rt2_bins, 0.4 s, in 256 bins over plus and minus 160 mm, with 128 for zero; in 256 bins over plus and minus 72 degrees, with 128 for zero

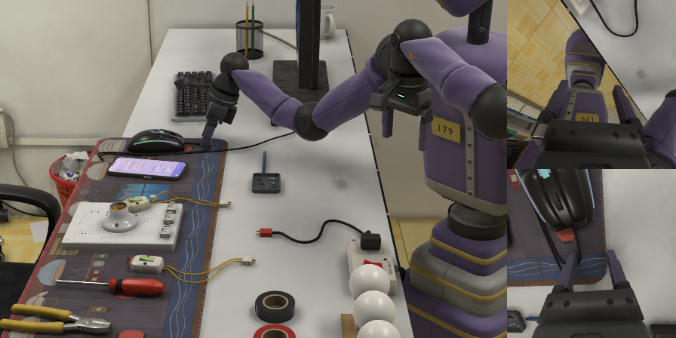R 236 -577 16, 29 -24 -93, -69 -72 -4, 46. L 243 -22 194, -2 0 -100, 0 -100 0, 68. Camera 1357 788 784, -61 -66 -43, -73 68 -1

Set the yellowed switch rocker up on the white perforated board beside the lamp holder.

0 119 144 127 128 128 128 90 128 128 128 128 128 128 0
